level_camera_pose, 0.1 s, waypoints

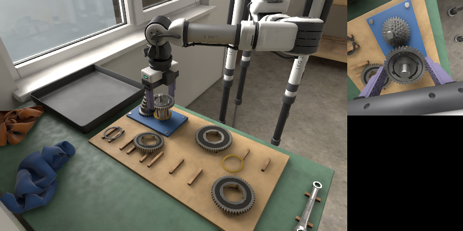R -52 440 640, -3 100 2, 71 1 70, 79. Camera 545, -2 62 78, 100 3 0
R487610410497600502571501570079

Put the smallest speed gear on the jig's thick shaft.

R487611410499600500571501570065
